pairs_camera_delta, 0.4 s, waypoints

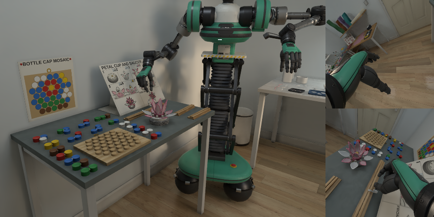R -79 -110 1389, 24 96 14, -57 26 -78, 11, tips 15 29 124, 15 65 125, 6 44 74, -10 40 66, -21 39 59. L 596 -188 1177, -3 98 19, 18 -18 97, 96, tips 15 12 123, 21 -106 124, 4 -106 125, -13 -107 122, -28 -104 102. Base. Camera 476, 1 -95 -32

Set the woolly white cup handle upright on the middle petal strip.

R: position x=-30 y=+25 z=+48 rotation rx=-0.7 ry=+5.0 rz=+0.9 grip=+1 thumb thumb_x=+0 thumb_y=+0 thumb_z=+0 index index_x=+0 index_y=+0 index_z=+0 middle middle_x=+0 middle_y=+0 middle_z=-1 little little_x=+1 little_y=+0 little_z=-1 | L: position x=+0 y=+0 z=+0 | base forward=+0 left=+0 turn_left=+0.0
